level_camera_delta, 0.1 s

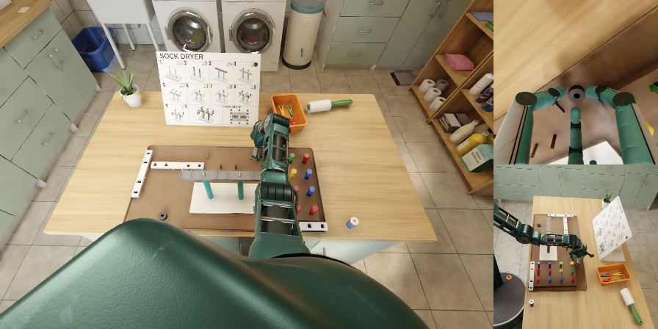R 62 736 540, 0 100 0, 40 0 -91, 36, tips 0 -26 153, 23 13 153, -23 13 153. Base. Head 43 57. Camera 1624, 0 83 55, 100 0 0

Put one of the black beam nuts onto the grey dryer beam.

R503503502500495500499t500501500i499500500m500500500 B500500500 E499500
